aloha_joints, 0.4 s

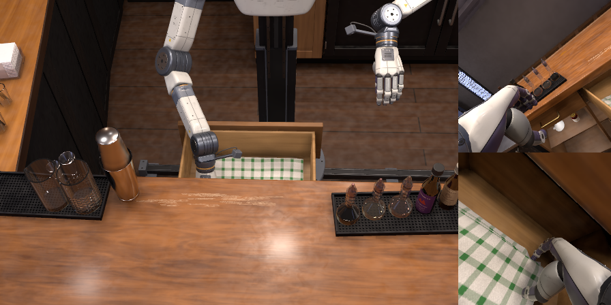R joints 31 21 -43 65 20 -52 32, 623 -193 858, -10 1 -100, 100 1 -10, 84, tips 12 5 124, 21 71 125, 4 136 116, -16 131 110, -28 98 106. L joints 59 90 -72 142 25 -56 75, 463 311 1203, 34 1 -94, -94 -1 -34, 52, tips 15 -13 124, 21 -81 125, 4 -81 126, -13 -81 122, -28 -82 109. Torso joints 901. Base. Camera 1639 40 2453, -61 -10 -79, -7 100 -7
[1.038, 1.563, -1.255, 2.476, 0.442, -0.969, 1.305, 0.55, 0.015, -0.013, 0.124, 0.021, -0.081, 0.125, 0.004, -0.081, 0.126, -0.013, -0.081, 0.122, -0.028, -0.082, 0.109, 0.549, 0.363, -0.743, 1.133, 0.346, -0.905, 0.558, 0.87, 0.012, 0.005, 0.124, 0.021, 0.071, 0.125, 0.004, 0.136, 0.116, -0.016, 0.131, 0.110, -0.028, 0.098, 0.106, 0.901, 0.000, 0.000, 0.000]

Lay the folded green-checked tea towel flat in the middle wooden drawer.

[1.039, 1.562, -1.254, 2.475, 0.444, -0.971, 1.304, 0.55, 0.015, -0.012, 0.125, 0.021, -0.081, 0.125, 0.004, -0.081, 0.126, -0.013, -0.080, 0.121, -0.028, -0.082, 0.109, 0.534, 0.373, -0.743, 1.158, 0.344, -0.920, 0.565, 0.87, 0.012, 0.005, 0.124, 0.021, 0.071, 0.125, 0.004, 0.136, 0.116, -0.015, 0.131, 0.110, -0.028, 0.099, 0.104, 0.901, 0.000, 0.000, 0.000]
